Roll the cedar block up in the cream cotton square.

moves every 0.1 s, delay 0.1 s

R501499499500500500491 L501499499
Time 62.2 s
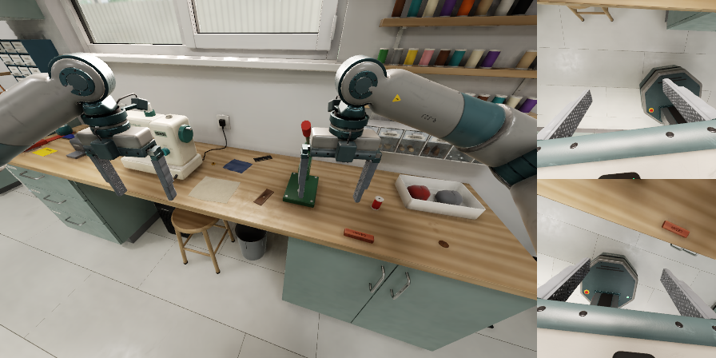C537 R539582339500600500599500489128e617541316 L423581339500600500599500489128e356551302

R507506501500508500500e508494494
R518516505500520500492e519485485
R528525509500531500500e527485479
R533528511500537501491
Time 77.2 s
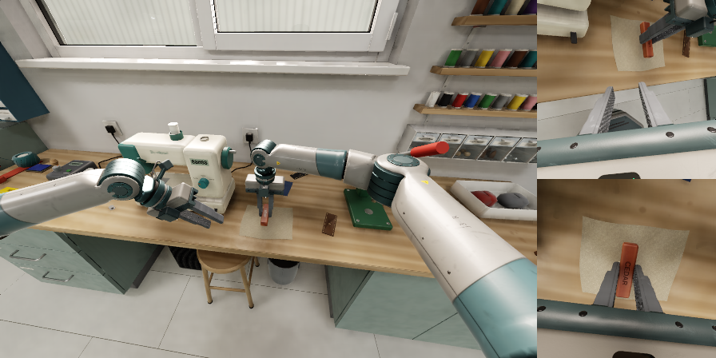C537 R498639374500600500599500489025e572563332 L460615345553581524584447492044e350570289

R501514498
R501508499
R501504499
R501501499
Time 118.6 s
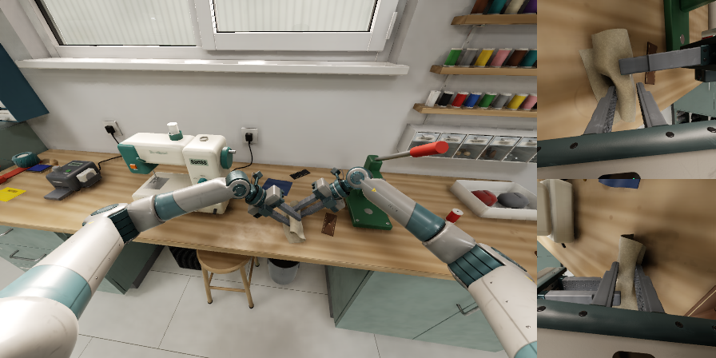C537 R526638375430571508570571492028e621603301 L525636365571570506570429492036e400598327

L496496499
L487488501
R499498499500500496500 L475481501501499500500
R498498499499499488500 L465480501502498500500
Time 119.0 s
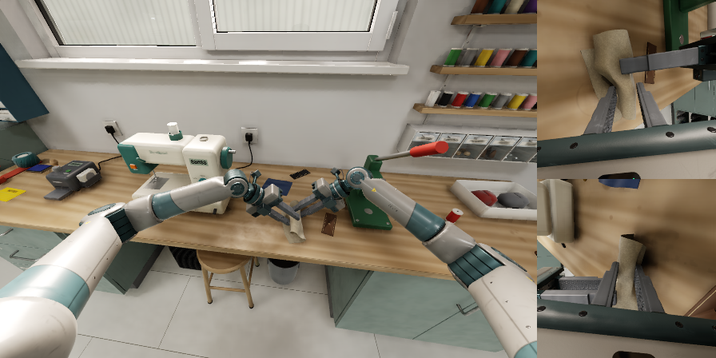C537 R526638375430571508571570492028e621603301 L521633365571570507570429493036e396596326

R497498499497499476500 L459484497504497500506e464486485
R496498499495500463500 L454489494506495503500
R497498500495500454500 L457494489510493507506
R497499501495500449500 L472498481515490514500
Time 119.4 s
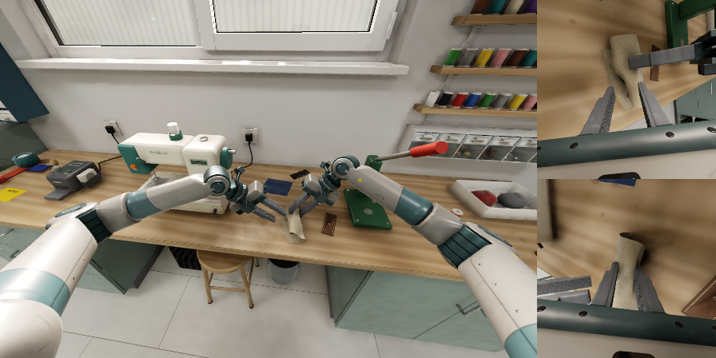C537 R525638375453588504588547491028e616595309 L509630364569571514572431492049e386593322

R497500501495500452500e419455549 L489501475519488519507
R494503501497501461500 L501500472523486522500
R491508501498501474500 L507500474524486522509
R487511501500500489500 L515502481524489521500
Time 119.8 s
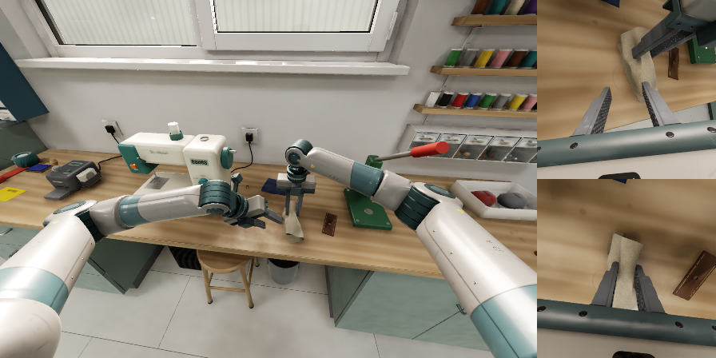C537 R524639376504600499599496490029e593579325 L504630356549578539586451490065e387591322

R486511500501500501500 L522504488523492519508
R488508500501500508500 L526507492521494519500
R491505499501500510500 L527507493519495518506
L524506493517496516500
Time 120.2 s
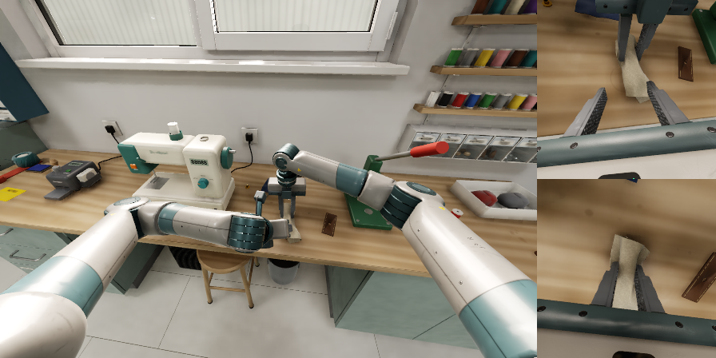C537 R519642376505600500599495489028e585579327 L511632352527573563596474489079e410596332

R498500499501500504500 L520504494514497513500
R499499499 L514502495511498510500
L509501497507498506500
L505500498504499503500
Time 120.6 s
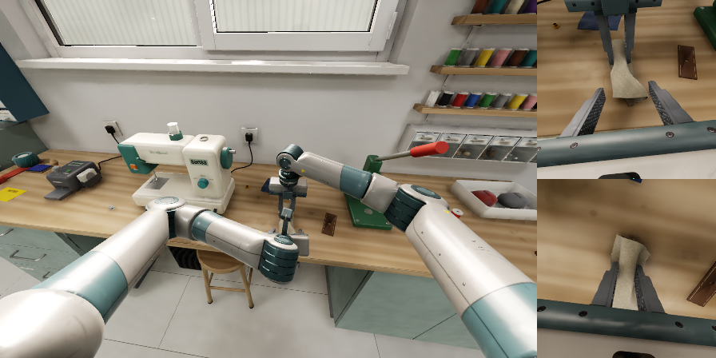C537 R518643376500600500599500489028e587581326 L517634350514565574599491489078e431599335

L502500498501500501504
hold
L500499499500500500497
hold
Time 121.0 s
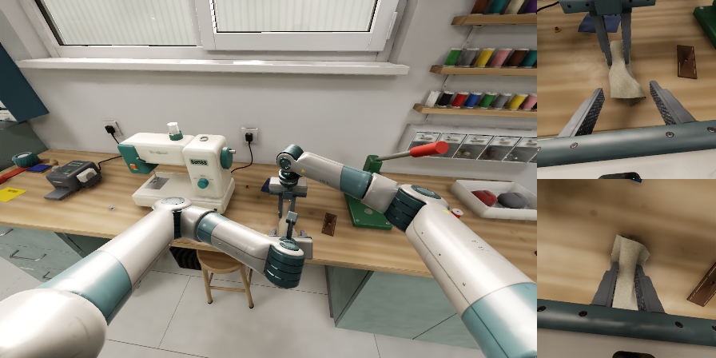C537 R518643376500600500599500489028e587581326 L518634350513564576599493489081e434599336

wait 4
L501500499
hold
hold
hold
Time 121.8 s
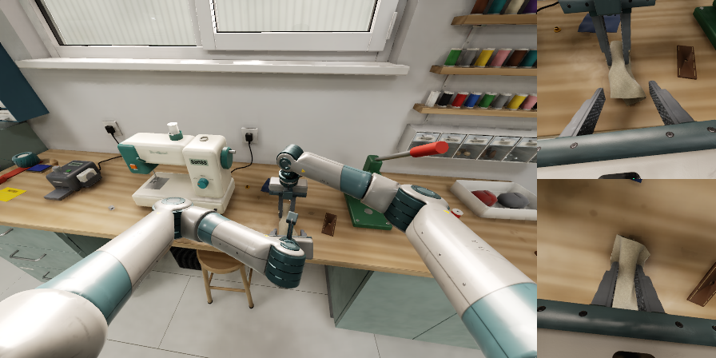C537 R518643376500600500599500489028e587581326 L518634350513564576599493490079e435600336

R503499499
R507500499
R513500498
R516499497
R517499497
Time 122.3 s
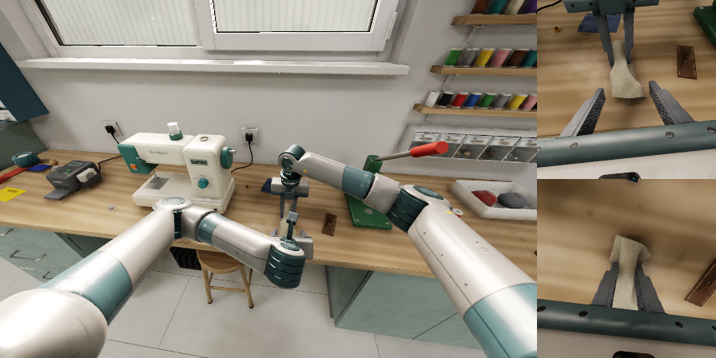C537 R520643376500600500599500489028e589581326 L518634350513564576599493490079e435600336

R517499497
R513499497
R509499498
hold
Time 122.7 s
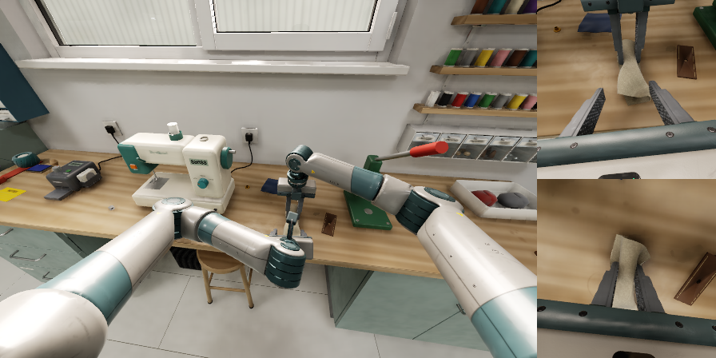C537 R526643375500600501599500489028e594581324 L518634350513564576599493490079e435600336

hold
hold
L498498501497501497503
R500498500500500501500 L497496503493502494492e477494500
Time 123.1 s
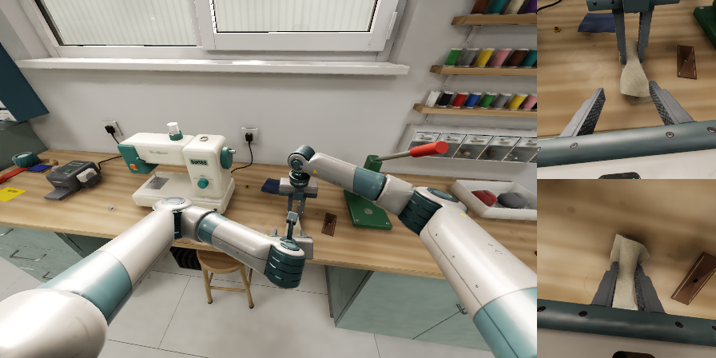C537 R526643375500600500599500489028e595581324 L518634350513564576599493490079e435600336

R500496500501500507500 L494494506487503490500
R500493499502500516500 L493493508483504487494
R501491498503500527500 L492491509480505484500
R502488498503499535500 L492490509480505483495
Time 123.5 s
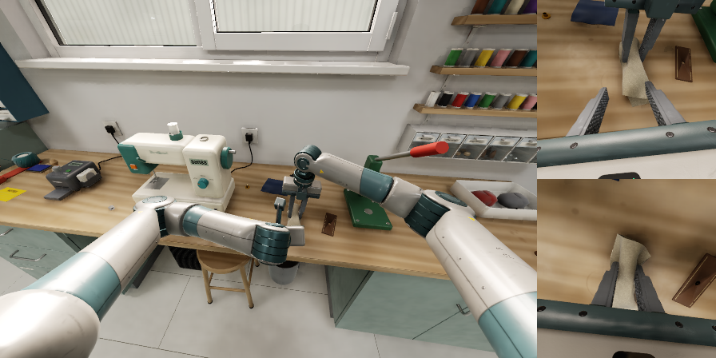C537 R526642375489599502599511490028e598582322 L516633352523573564597479488066e424598335

R503489498504499540500 L492490509481505484500
R503489499505500542500 L495492509481506484497e451491486
R503492499505501537500 L504498514478510481500
R503494500504501530500 L514502520475514477497
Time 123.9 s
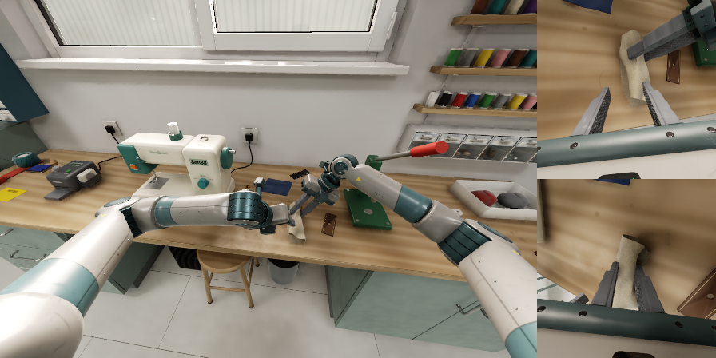C537 R527638375446584505584554492029e616593310 L514630356542580544590459490058e406595331

R501496500502500518500 L519504525474516475500
R501498500501500509500 L520503526476515476500
L521508520484510483500
L522513512
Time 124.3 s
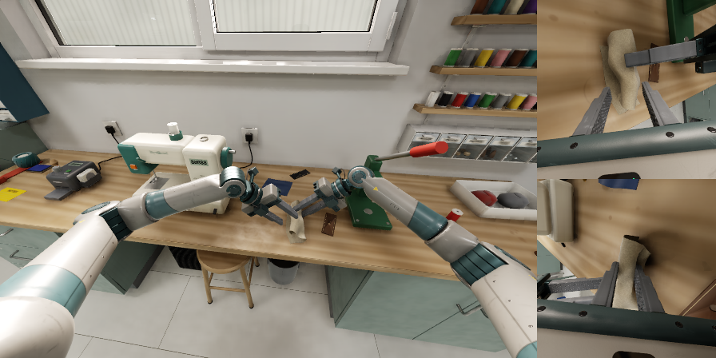C537 R528637375430571507570571493029e622602301 L520632364567573511574433491056e396595326

R500499499 L521517504
L517515501500500499488
L511509500
L506503500500500500475
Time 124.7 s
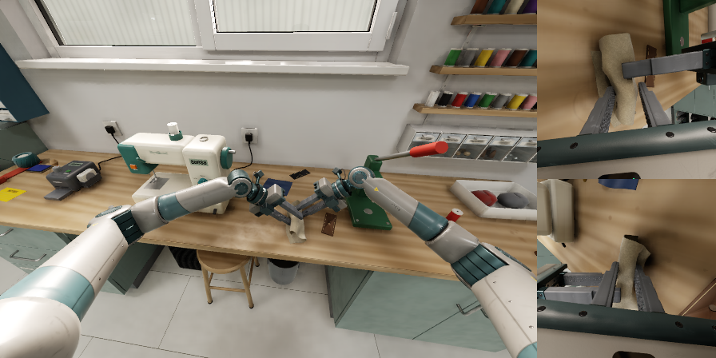C537 R528637375429570508570571493029e622602300 L527637367571570506570429492044e401600327

hold
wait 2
L501499498
hold
hold
